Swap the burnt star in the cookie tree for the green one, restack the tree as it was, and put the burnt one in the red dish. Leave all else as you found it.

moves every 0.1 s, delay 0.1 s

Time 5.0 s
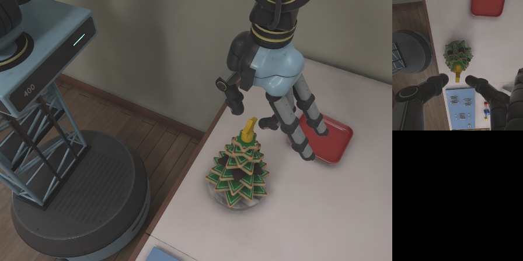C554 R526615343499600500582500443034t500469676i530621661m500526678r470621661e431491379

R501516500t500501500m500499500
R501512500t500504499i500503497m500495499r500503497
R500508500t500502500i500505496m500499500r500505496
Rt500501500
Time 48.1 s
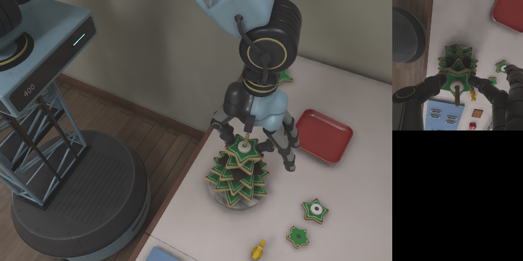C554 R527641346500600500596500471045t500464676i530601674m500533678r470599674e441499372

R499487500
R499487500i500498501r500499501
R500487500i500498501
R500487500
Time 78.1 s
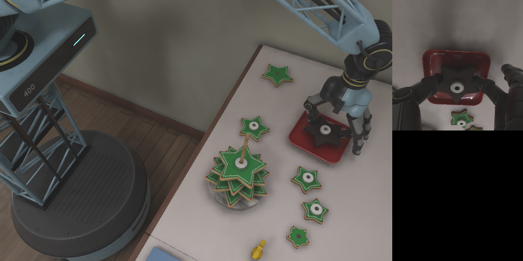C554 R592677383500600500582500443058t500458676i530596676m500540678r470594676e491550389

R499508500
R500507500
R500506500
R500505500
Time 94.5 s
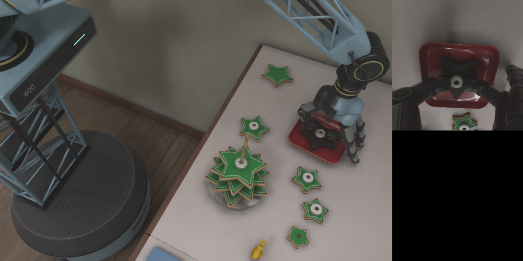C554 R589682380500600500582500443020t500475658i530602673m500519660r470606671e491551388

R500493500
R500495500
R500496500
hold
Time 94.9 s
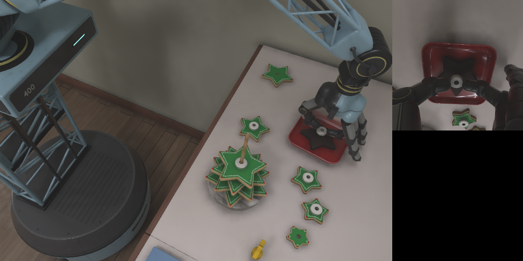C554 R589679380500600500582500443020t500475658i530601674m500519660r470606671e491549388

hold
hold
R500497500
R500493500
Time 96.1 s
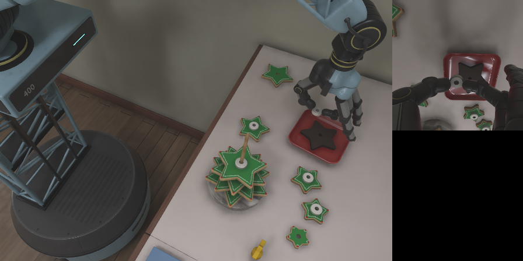C554 R584670392500600499580499440020t500475658i530601674m500519660r470606671e486540393

R487500537500505500500e494489523
R487500537499505499500e493489523
R486500537499505500500e493490523
R487499536500505500500
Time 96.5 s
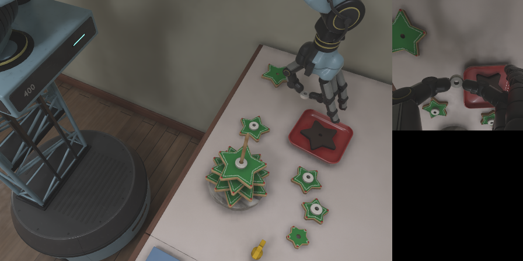C554 R579670408501600498576498435020t500475658i530601674m500519660r470606671e484535403

R488499536500505500500
R487501537500505499500
R488500538499504499500
R488500537499504500500
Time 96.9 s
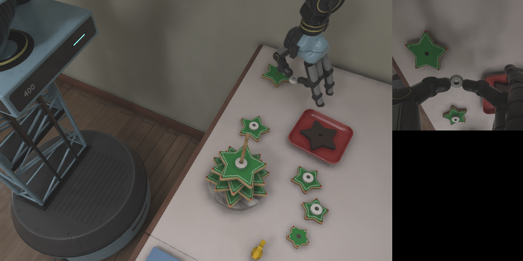C554 R573670424502600498570497429020t500475658i530601674m500519660r470606671e481531412

R488503535
R488507532500501500500
R491513525
R494518518
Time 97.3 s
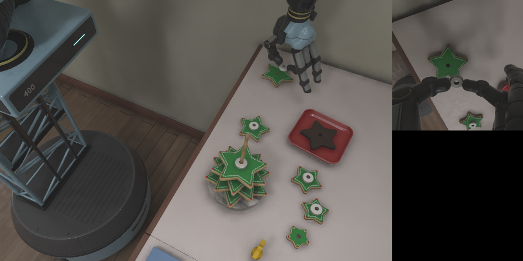C554 R568672438502600497568496427020t500475658i530601674m500519660r470606671e479529422

R497520509
R499517504
R499512501
R500508500
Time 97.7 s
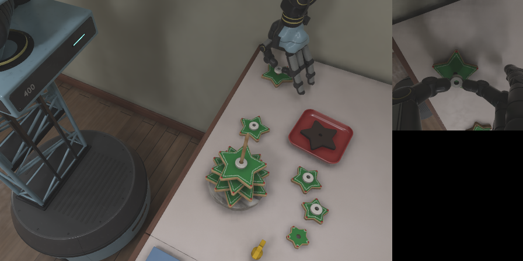C554 R567680441502600497568496427020t500475658i530601674m500519660r470606671e481533425

hold
R500500499
hold
R500500500
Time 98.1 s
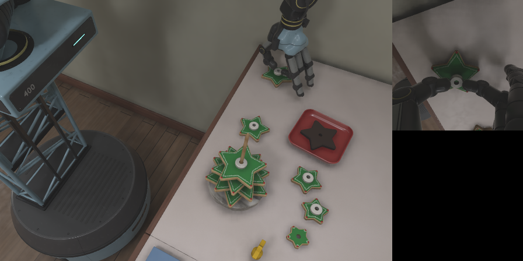C554 R567681441502600497568496427020t500475658i530601674m500519660r470606671e482534425

hold
R500501501
R500502502
R500503502
R501503502
R501503501
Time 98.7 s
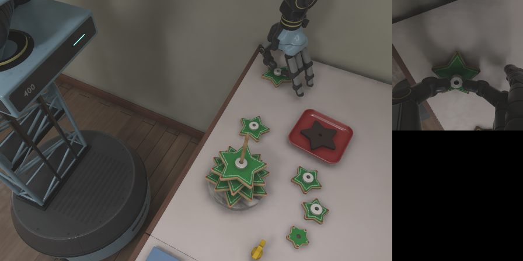C554 R567682442502600497568496427020t500475658i530601674m500519660r470606671e482535426

R500503500
R499503500
hold
R500501500
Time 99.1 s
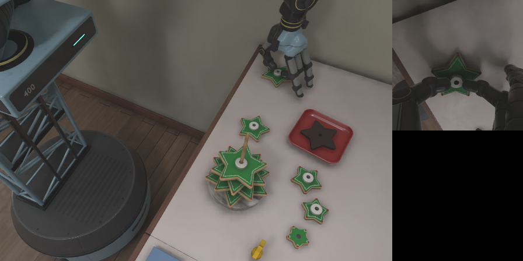C554 R568683442502600497568496427020t500475658i530601674m500519660r470606671e482536426

hold
hold
hold
R500502500i500499500m500496498r500503498
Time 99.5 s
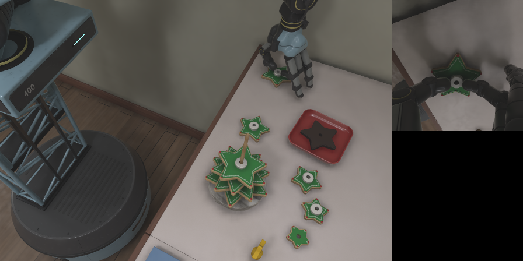C554 R568683442502600497568497427020t500475658i530601674m500519660r470606671e483536426

Rt500501500i500499500m500499500r500501499
Rt500499500i500501500m500501500r500501500
Ri500501500
Rt500498500m500501500r500502499
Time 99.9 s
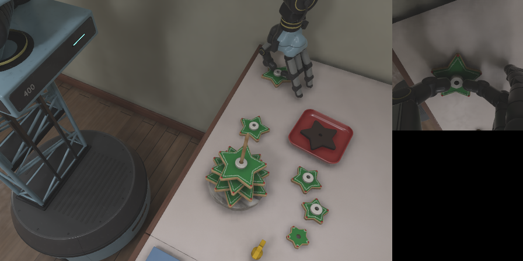C554 R568683443502600497568496427021t500475657i530601674m500519660r470605672e483536426

Rt500498500m500502500r500501500
Rt500496500m500504500
Rt500493500i500508495m500509500r500505496
Rt500493501i500515490m500510501r500508495
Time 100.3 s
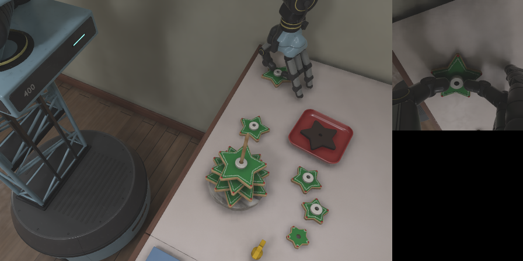C554 R568684443502600497568496427027t500472657i530601674m500522660r470606672e483536426

Rt500496500i500516489m500507500r500515489
Ri500514490m500503500r500512491
Ri500510492r500508494
Ri500506495r500506495
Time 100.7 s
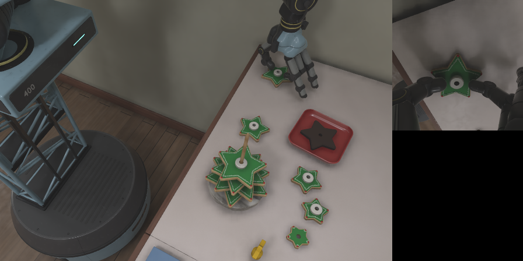C554 R568684443502600497568496427040t500467657i530620661m500531660r470619662e483536426

Rt500500501
Ri500502498r500505496
hold
hold
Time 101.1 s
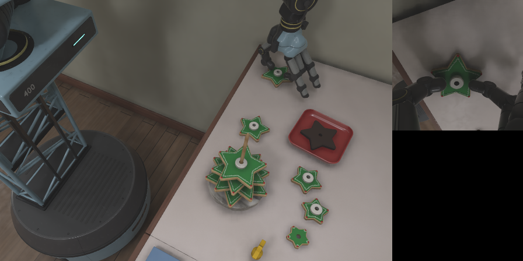C554 R568684443502600497568496427040t500467658i530624657m500531660r470624658e483536426

R500497499
R500495499
R500494500
R499493500
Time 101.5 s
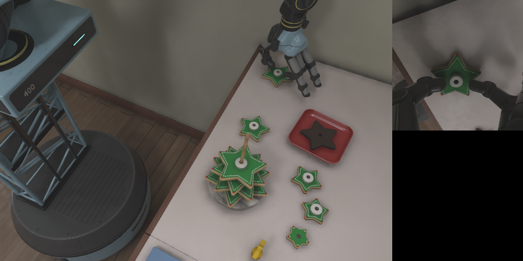C554 R568682442502600497568496427040t500467658i530624657m500531660r470625657e482536426

R499489500501500500500
R499486499501500501500
R497487497502500501500
R494490496502500502500
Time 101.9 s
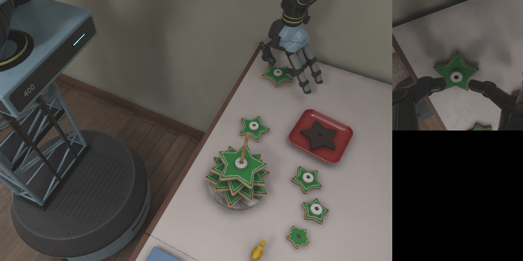C554 R567678442502600498568498427040t500467658i530625657m500531660r470625657e481533425

R493494495
R495497496
hold
hold
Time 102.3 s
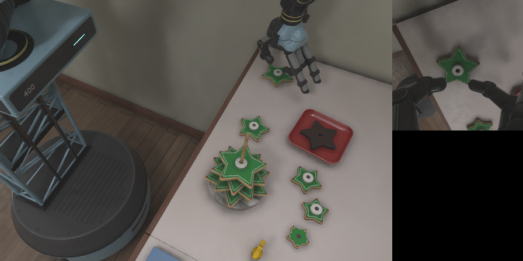C554 R565676441500600500568500427040t500467658i530625657m500531660r470625657e480531423

hold
Rt500498503m500502503
Rt500487512m500515512
Rt500466520m500536519
Rt500450515m500545515
